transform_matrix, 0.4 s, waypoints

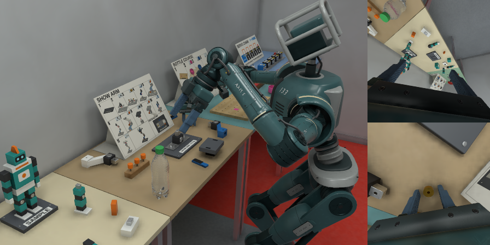R 545 -362 16, 0 0 -100, 92 39 0, 45. L 441 443 405, 52 24 -82, -42 91 0, 110. Base. Camera 245 1434 861, 16 -89 -42, -98 -18 0
right matrix: -0.387 0.922 -0.004 0.545 0.922 0.387 0.000 -0.362 0.002 -0.003 -1.000 0.016; gripper: 0.045
left matrix: -0.747 -0.415 0.519 0.441 -0.340 0.910 0.238 0.443 -0.571 0.001 -0.821 0.405; gripper: 0.110
base: 0.000 0.000 0.000

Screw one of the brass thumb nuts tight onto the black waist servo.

right matrix: -0.395 0.919 -0.003 0.545 0.919 0.395 0.000 -0.362 0.002 -0.003 -1.000 0.016; gripper: 0.000
left matrix: -0.747 -0.415 0.519 0.441 -0.340 0.910 0.238 0.442 -0.571 0.001 -0.821 0.405
